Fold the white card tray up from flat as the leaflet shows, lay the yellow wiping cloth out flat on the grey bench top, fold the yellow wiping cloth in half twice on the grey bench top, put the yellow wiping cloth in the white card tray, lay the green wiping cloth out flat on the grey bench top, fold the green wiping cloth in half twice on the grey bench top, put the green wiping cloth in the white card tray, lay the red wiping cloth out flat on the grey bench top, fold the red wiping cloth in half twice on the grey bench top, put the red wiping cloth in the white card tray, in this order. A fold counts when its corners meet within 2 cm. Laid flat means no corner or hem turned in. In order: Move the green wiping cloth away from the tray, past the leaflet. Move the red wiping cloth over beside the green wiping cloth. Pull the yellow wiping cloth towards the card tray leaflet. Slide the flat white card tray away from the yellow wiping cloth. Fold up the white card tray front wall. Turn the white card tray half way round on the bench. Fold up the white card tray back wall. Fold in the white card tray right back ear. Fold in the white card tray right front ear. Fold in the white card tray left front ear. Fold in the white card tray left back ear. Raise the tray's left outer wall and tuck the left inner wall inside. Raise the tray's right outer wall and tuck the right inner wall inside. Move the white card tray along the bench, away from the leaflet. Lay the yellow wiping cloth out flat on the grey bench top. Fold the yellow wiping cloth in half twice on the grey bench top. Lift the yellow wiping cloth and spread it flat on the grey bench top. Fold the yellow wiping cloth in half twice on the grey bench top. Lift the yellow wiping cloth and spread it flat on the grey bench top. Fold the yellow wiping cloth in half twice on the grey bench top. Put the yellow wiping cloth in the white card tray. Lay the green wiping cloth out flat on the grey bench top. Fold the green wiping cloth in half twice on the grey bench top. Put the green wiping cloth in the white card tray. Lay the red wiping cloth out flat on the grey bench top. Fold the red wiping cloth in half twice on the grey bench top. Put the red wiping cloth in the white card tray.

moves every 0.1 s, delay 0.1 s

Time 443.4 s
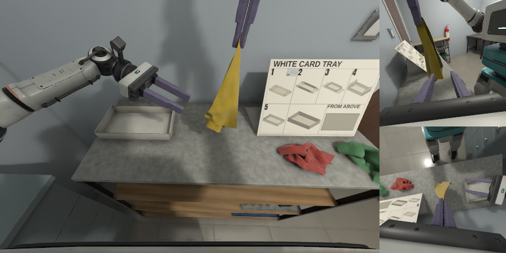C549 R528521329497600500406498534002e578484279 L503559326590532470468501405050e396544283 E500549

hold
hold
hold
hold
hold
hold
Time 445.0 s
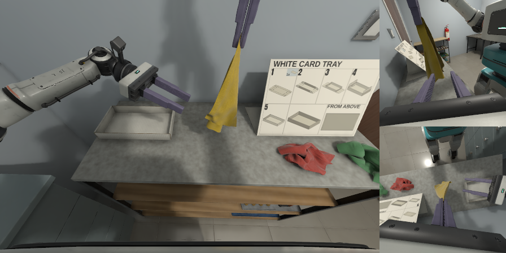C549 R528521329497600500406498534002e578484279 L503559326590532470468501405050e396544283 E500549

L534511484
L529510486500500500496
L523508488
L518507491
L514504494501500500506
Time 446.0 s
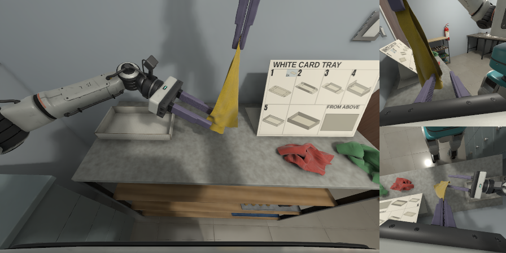C549 R528521329497600500406498534002e578484279 L522566318590532470468501405046e402548286 E500549

L500500500500500500460
L500500500500500500475
hold
hold
hold
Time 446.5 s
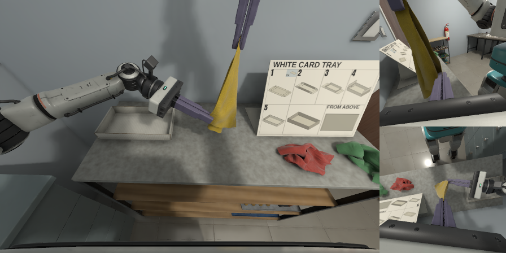C549 R528521329497600500406498534002e578484279 L522566317590532470468501405002e402548286 E500549

hold
hold
hold
hold
hold
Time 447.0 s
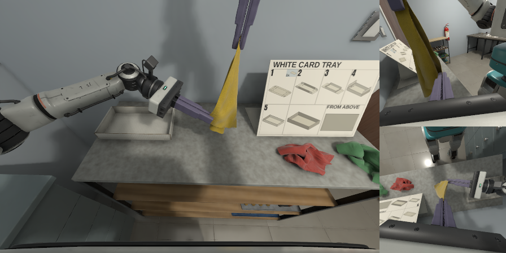C549 R528521329497600500406498534002e578484279 L522566317590532470468501405002e402548286 E500549

R503503503501505502500 L497497506502498504500
R506505507502510503500 L494494513504496508500
R508507509502512504500e509502496 L493492515505495510500
R508507510502512504500 L494493515505495510500e498473502
R507506509502512504500 L493493515505495510500
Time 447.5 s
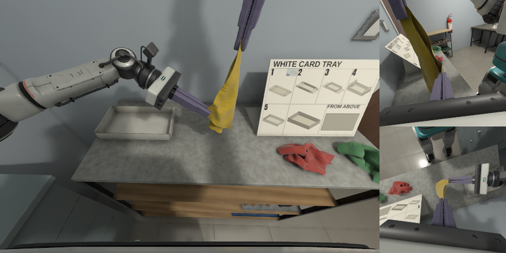C549 R531523332493600502412493547002e582484279 L520563322587544477473503404002e401541287 E500549

R507506510502512504500 L493492516506495510500
R507507510502512503500 L493492515506495510500
R507507510502512503500 L492492516505495510500
R507506510502512504500 L492492516505495510500
R508507510502512504500 L493491515505495510500
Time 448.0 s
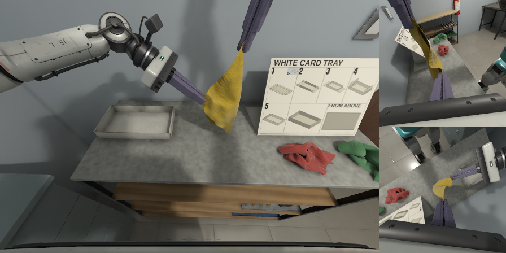C549 R535526337488599508425485565002e587486278 L516559331579561490481508402002e402527288 E500549

R507507510502513504500 L493491515505495510500
R506506510503513504500e511500497 L493491515505495510500
R507506510503512504500 L492492515505496511500
R508507510502512504500 L492490515506495510500
R508508510502512504500 L493491515506495510500
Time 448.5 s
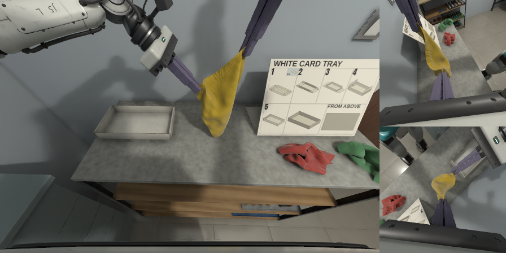C549 R539530343483597516444477580002e593488276 L512555340566575502487514402002e407516288 E500549

R507507510502512503500 L492491516505495510500
R507506510502512503500 L492491515505495510500
R507507510502512504500 L491491515505495510500
R507507510502512504500 L491490515505495510500
R508506511502513504500 L491490515505495510500
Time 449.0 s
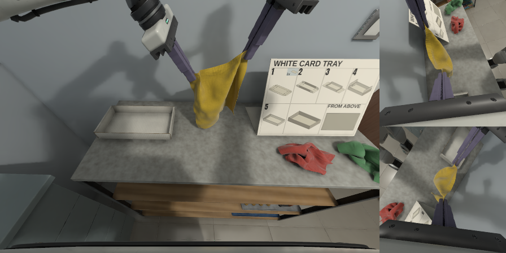C549 R543534348481595523465471589002e598490275 L507550348550585515493522403002e413506288 E500549

R508506511502513504500 L491490515506495510500
R508506510502512503500 L492491515506496510500
R508506510503512503500 L492490514505496510500
R509506510503512504500e507499495 L491490515505495510500
R508506509502512504500 L490490515505495510500
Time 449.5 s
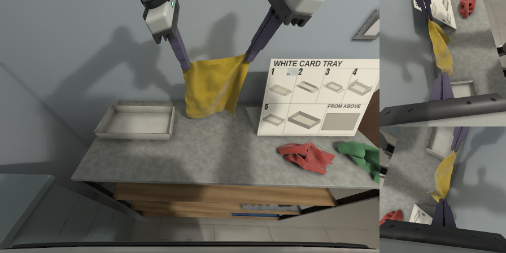C549 R548537354481593532489466593002e601491274 L502545356532591527496530405002e421498287 E500549

R507505509502511503500 L491490514505495509500
R504504506501507502500 L494494509504497506500
L498497503
hold
L500500500
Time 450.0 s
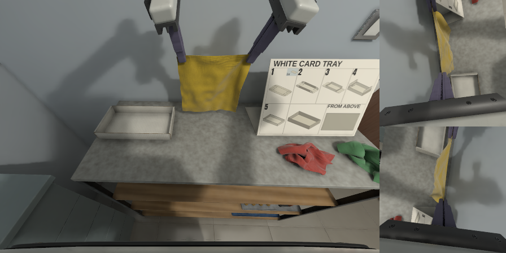C549 R550539357482592536503464593002e603492273 L499542361520592534498535407002e428493286 E500549

R501500500
hold
L500501500
R501500500 L500501501
hold
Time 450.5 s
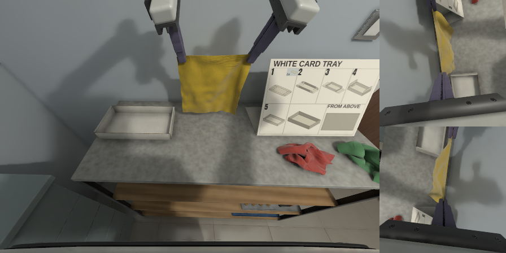C549 R550539357482592536503464593002e603492273 L499542361520592534498535407002e428494286 E500549

hold
hold
hold
hold
hold
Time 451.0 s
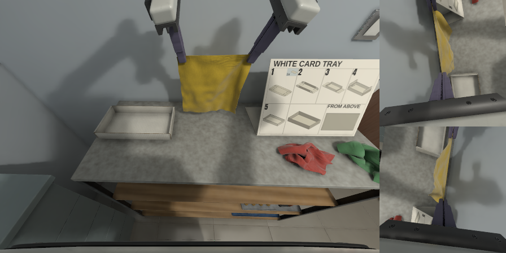C549 R551539357482592536503464593002e603492273 L499542362520592534498535407002e428494286 E500549

hold
hold
hold
hold
hold
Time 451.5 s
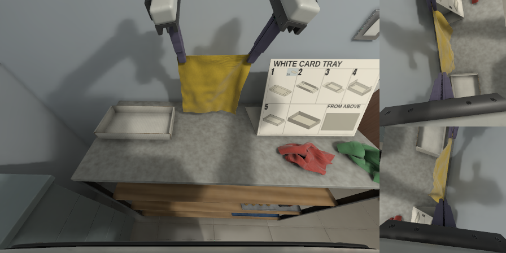C549 R551539357482592536503464593002e603492273 L499542362520592534498535407002e428494286 E500549

hold
R500500497 L500500497499500500500
R499499485497500500500 L499499485496500500500
R499498473494500500500 L498498473494500500500
R499497466493500500500 L498498467493500500500
R499498464492500500500 L499498466493500500500
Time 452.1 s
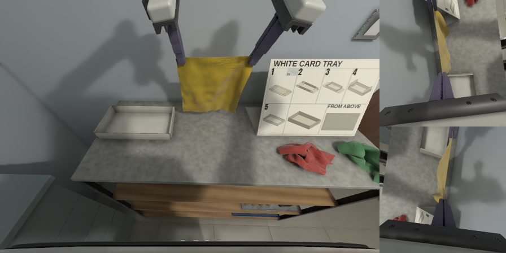C549 R550539351482593532503468595002e605491271 L498542355520593530498531405002e426493285 E500549

R499499466492500500500 L499499466492500500500
R498499467492500500500e506495491 L498501467492500501500e492494494
R498499468492500500500 L498501468492500501500
R499499468492500500500 L498501468492500500500
R499500469492500501500 L498500469492500500500
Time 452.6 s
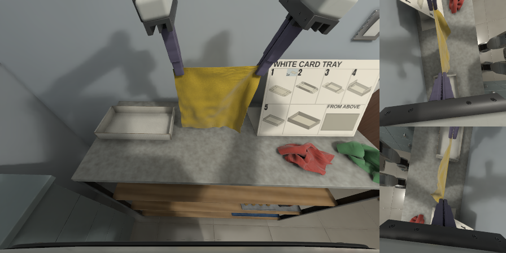C549 R550539333482596520503481598002e609490265 L498543337520596517498518402002e421490282 E500549

R498500471492500500500 L498500471492500500500
R499500471492500500500 L499499471492500500500
R499500471492500500500e503498493 L500499471492500500500
R499500472492500500500 L500500471492500501500e497496495
R498500472492500500500 L499500472493500501500
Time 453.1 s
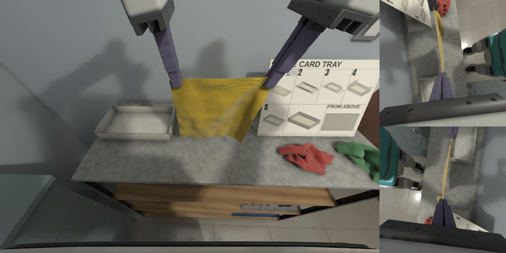C549 R549538317481598506503495600002e613490262 L497543321520598504498504400002e417490280 E500549

R498500473493500500500 L499500472493500500500
R499500473493500500500 L499500472492500500500
R499500473493500500500 L499501472493501500500
R499500472493500501500e505500492 L499502472494501500500
R499502470494500501500 L500504471494500500500
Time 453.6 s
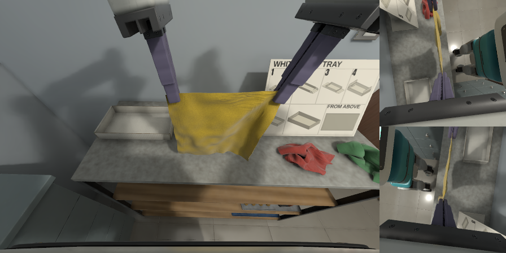C549 R549539302482598493503507600002e615490259 L497543305520598491498491400002e414489278 E500549

R500505469494500500500 L500505470494500500500
R500507471494500500500 L500506471494500500500e495499497
R499508473494500500500 L500507472494500500500
R499509476494500500500 L500508476494500500500
R500509479494499500500 L499508480494500500500
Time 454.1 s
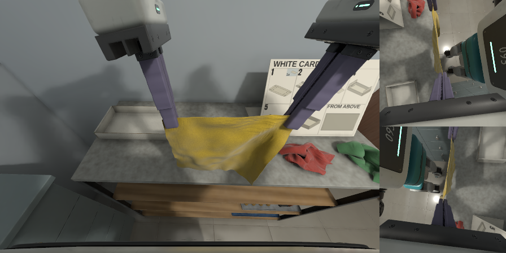C549 R548541287481597483504518598002e619492254 L497547289520596481498481402002e411489277 E500549

R500509484494500500500 L499508485493500500500
R500509489494500500500 L500509489494500500500
R500512495496500500500e501502502 L500512495
R500515499 L499514499499500500500
R500517501 L498517500
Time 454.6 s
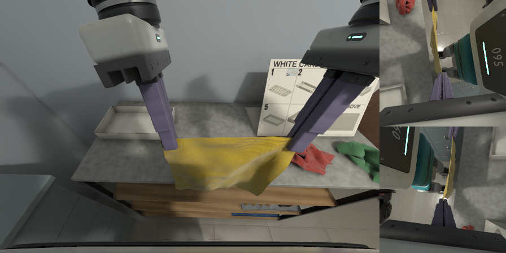C549 R548547279481595474503527596002e621494254 L497552282520594472498472404002e410492278 E500549

R501519501 L499519500
R500519501 L499519500
R500516500 L499516500
R500509499 L499509500
L500503500
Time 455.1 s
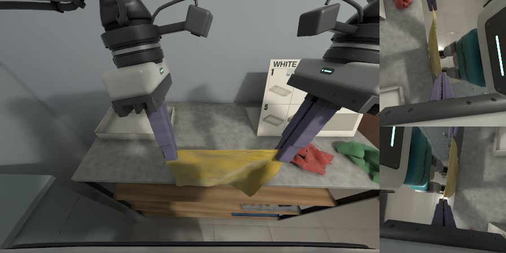C549 R548557280481595474503527596002e622498256 L496562282519594472498472404002e408496280 E500549

R500500500
hold
hold
hold
hold
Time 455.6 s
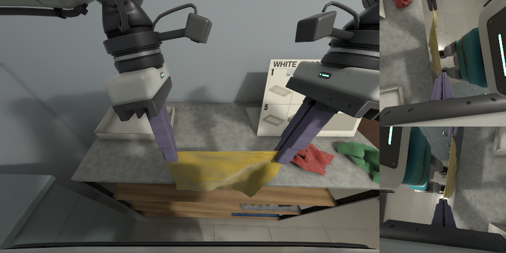C549 R548558280481595474503527596002e623498256 L496563282520594472498472404002e408497281 E500549

R499500500 L500499500
hold
hold
hold
hold
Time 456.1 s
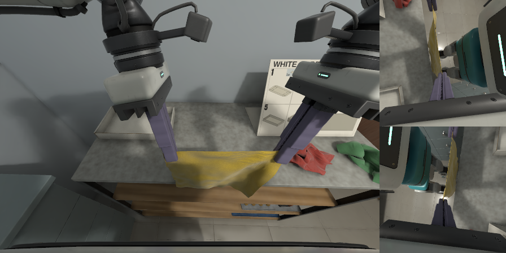C549 R548558280481595474503527596002e622498256 L496562282519594472498472404002e408497281 E500549

R500505505 L500505504
R500510510 L501511510e503502502
R501511516501500500500e496500506 L501512516501500500500
R501510521 L501511521
R500511524 L501511523
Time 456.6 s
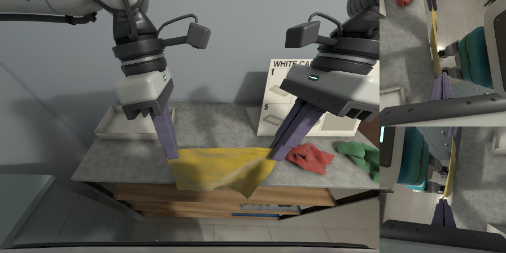C549 R548561284481595474503527596002e621498258 L496566286519594472498472404002e409497281 E500549

R500513526501500500500 L501512524501500500500
R501514525 L501513524
R502514524502500500500e492501511 L501514523
R501515524 L500515524502500500500
R499517525502500499500 L500516525502500501500
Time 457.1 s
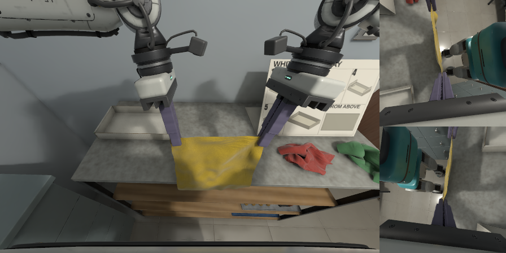C549 R548568297481595475503526597002e617500265 L497572298519594473498473404002e413502286 E500549

R500518526 L500517526
R500518526 L500518526501500500500
R500518525502500500500 L500519527502500500500
R501517525 L500518527
R501517525502500499500 L500518526
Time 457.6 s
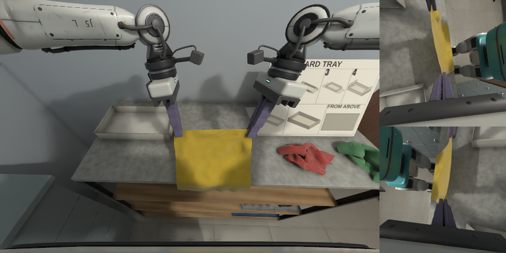C549 R548577310482596477503524597002e612503273 L497582313518595475498475403002e417508290 E500549

R500518525e487506514 L500518526502500501500e512508506
R500518525502500499500 L500518525
R501518524502500499500 L501517523502500501500
R500518524502500499500 L502517523502500501500
R500518524502499499500 L501517524503500501500
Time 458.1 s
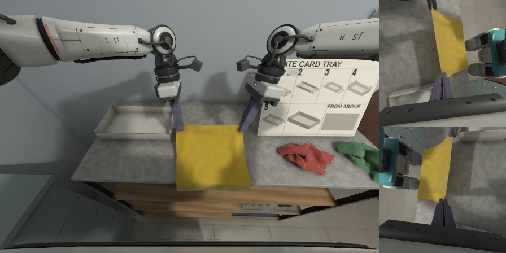C549 R549587324483596479503522598002e605507281 L497591326517596477498477403002e424514294 E500549

R500517524503499499500 L500518524503500501500
R501516523503500499500 L500518524502500501500
R501516522502500498500 L501517523502500501500
R500516521502500499500 L501516522503500501500
R500515520502500499500 L501515520
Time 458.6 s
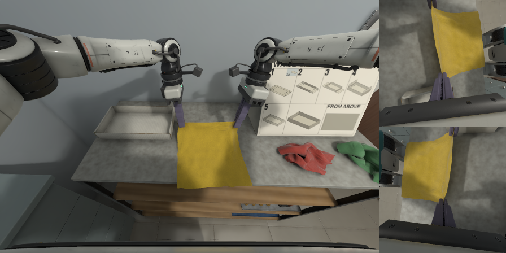C549 R549595336485597482503519598002e597514288 L497600338515597480498480402002e433522297 E500549

R501514518 L501514518
R501513517501500499500e485508508 L500513517501501501500
R500512517502500499500 L500512517
R500512516 L500511516502500501500
R500511514501500499500 L500510513
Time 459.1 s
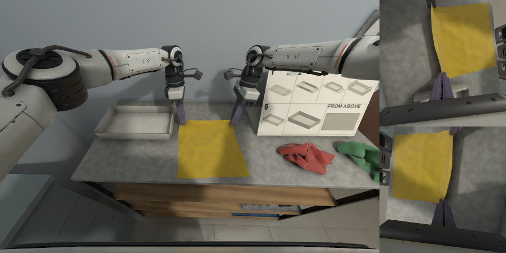C549 R549603346487598484503516599002e589519293 L497608349514597482497482402002e443529299 E500549

R500507508 L500506508
R500502503
hold
L500500500
hold
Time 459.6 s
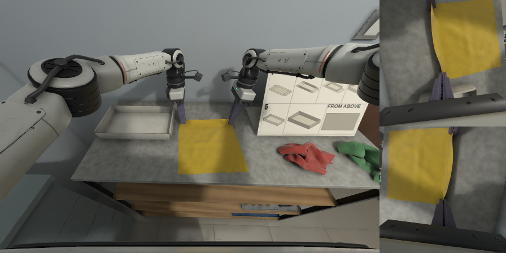C549 R549606350488598485503516599002e586522295 L497611353513598483498483401002e447531299 E500549

R500500501500500500521 L500500501500500500521
R500500502 L500500502
R500500503501500500540 L500500503501500500540
R500500503502500500540 L500500503502500500540
R500498502502500500525 L500499502502500501531
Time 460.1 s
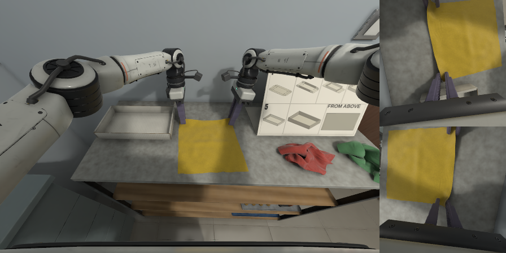C549 R549606351488598486503515599031e585523295 L497611354513598484498484401025e448532299 E500549

R500495500502500500500 L500495500502500501500
R500491498504500500508 L500491499504500500505
R500485495505500500500 L500485496505500499500
R499478493505500500500 L500479493504500499500
R499472490504500500500 L500472490504500500500e482473496
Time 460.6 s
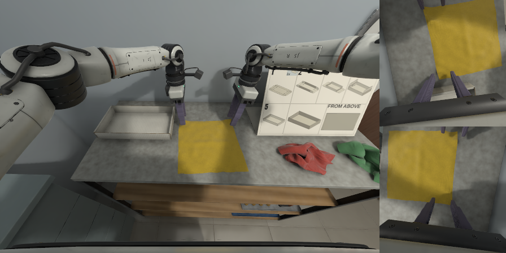C549 R549601350488599493503508600050e590518293 L497606353513599491498491400050e442527299 E500549

R500471490504500500500 L500471490504500500500
R501481493 L500481492
hold
L501501501500500500500
hold
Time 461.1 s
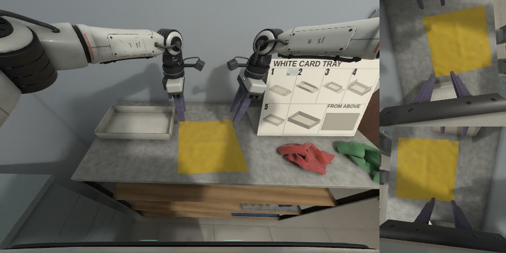C549 R549591347488599498503503600050e596510288 L497596350513599495498496400050e435517297 E500549

L500499499
hold
hold
R499507486501499500500 L501507485500499500500
R499513473502498500504 L503514469501499500504
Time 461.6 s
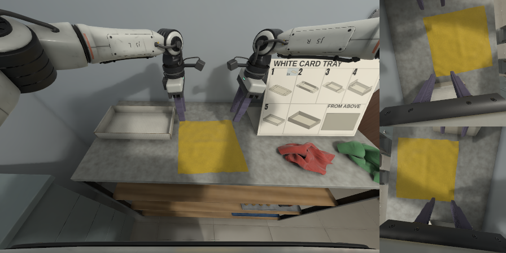C549 R549592346488599497503503600050e596510288 L497596349513599496498496400050e435517297 E500549

R500516469 L502516464502499501500
R499516471501499499500e517503491 L501516467501498501500
R498516475501498499500 L500516472501498500500
R497514480502498500508 L500514476501498500504
R498513484502498500500 L501512481501498501500
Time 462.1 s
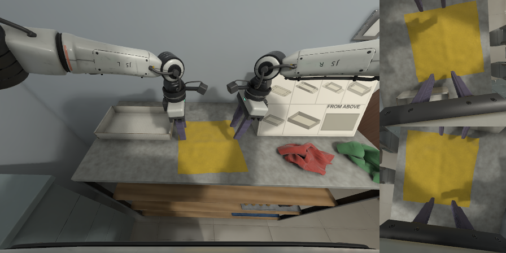C549 R548601331489599500499500600058e605511283 L498606332512599499501499400058e426514295 E500549

R500511489 L501511487
R500511493500499499500 L501511492
R500510496 L500511495
R500509497 L500509496
R500509497e504509500 L500508497
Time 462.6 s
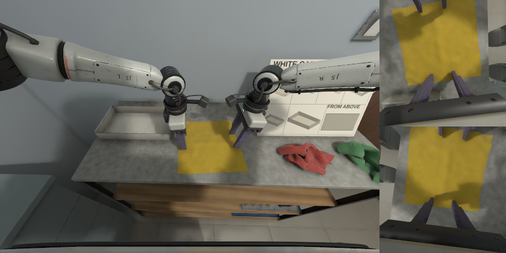C549 R548607326490600502498498600058e606512282 L498611327511599500503500400058e426515295 E500549

R500509498 L499507498
R500507499e504510500 L499506498
R500504500 L500504499
hold
hold
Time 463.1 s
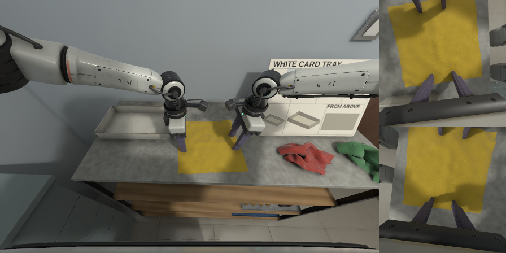C549 R548609326490600502498498600058e608516283 L498613326511599500503500400058e426516295 E500549

R500504500500500500491 L500503499500500500492
hold
L500503500500500500492
hold
hold
hold
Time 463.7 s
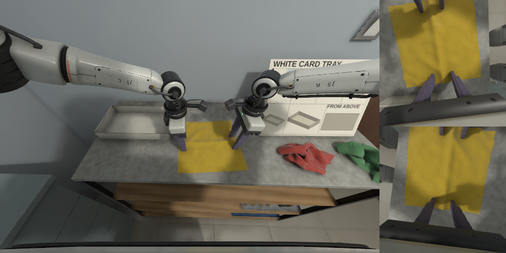C549 R547609326490600502498498600049e608516283 L498613326511599501503500400050e426516295 E500549

R500504500500500501494 L500503501500500500493
hold
R501504500500500500492 L500503500500500500492
hold
L499503501
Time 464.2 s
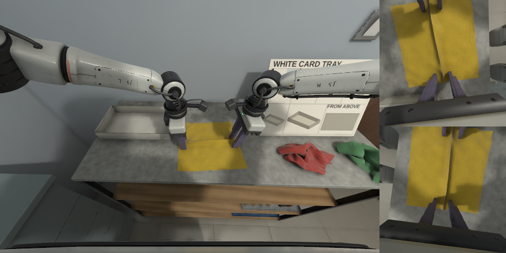C549 R547609326490599502498498600036e608516283 L498613326511599501503500400035e426516295 E500549

hold
hold
R501504500500500500493 L499503501500500500494
hold
R501503501500500500492 L500503501500500500492
hold
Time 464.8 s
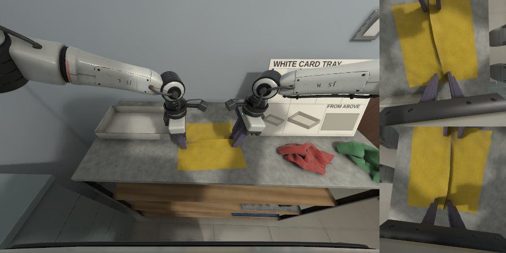C549 R547609325490599502498498600029e608516282 L498613326511599501503500400030e425516295 E500549

R500503500500500500494 L500503501500500500493
hold
hold
R500503500499500500492 L500503500500500500493
hold
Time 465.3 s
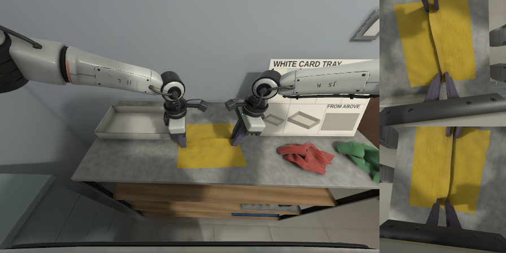C549 R547609325490599502498497600017e608516282 L498613326511599501503500400016e426516295 E500549

R501502501500500500495 L500503501500500500495
R501501500 L500501500
R501498500 L500499500
R500495500 L500496500
R500493500 L500493500
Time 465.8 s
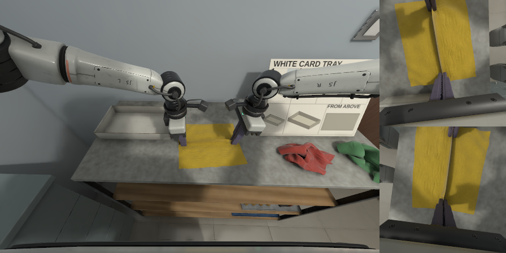C549 R547609325490600502497498600002e608516282 L498613326511599501503500400002e425516295 E500549

R500495500 L500494500
R500498500
hold
hold
R501490500499501501500 L500490502499501500500e500493498
